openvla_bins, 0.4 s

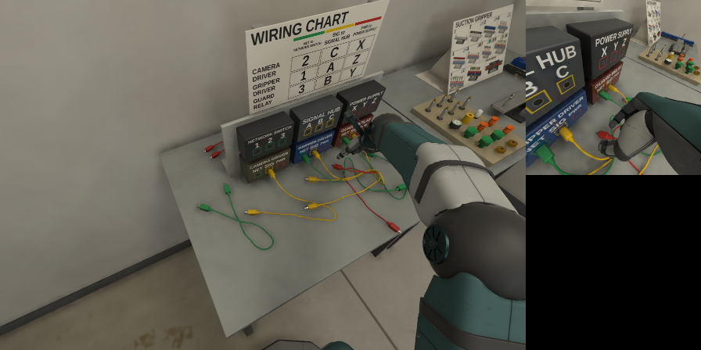R 264 -68 793, -46 40 79, 74 -32 59, 16, tips 15 25 124, 15 68 126, 6 44 74. Base. Head 63 53. Camera 692, 0 -61 -80

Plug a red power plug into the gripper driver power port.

131 142 164 127 129 129 41 128 128 128 128 128 128 128 128 128 128 128 128 128 128
